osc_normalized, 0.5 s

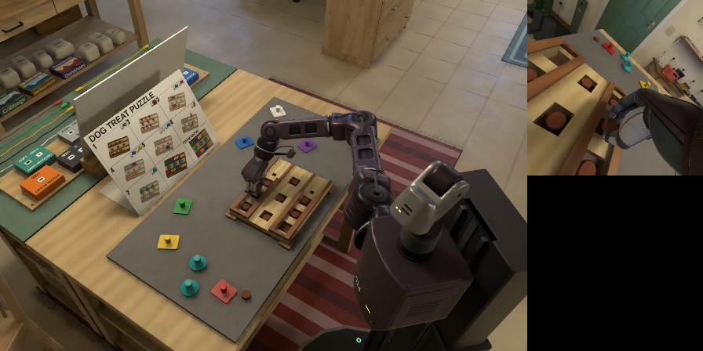R 255 -486 59, 0 0 -100, 77 64 0, 18, tips 12 23 104, 20 54 106, 5 54 105, -9 34 48, -18 35 43. Base. Camera 422 427 1120, -14 -67 -73, -98 20 0

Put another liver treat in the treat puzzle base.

[0.008, 0.011, -0.028, 0.000, 0.000, 0.000, 0.91, -0.005, -0.046, 0.012, 0.005, 0.021, 0.003, 0.002, 0.021, 0.001, 0.000, 0.000, 0.000, 0.000, 0.000, 0.000, 0.000, 0.000, 0.000]
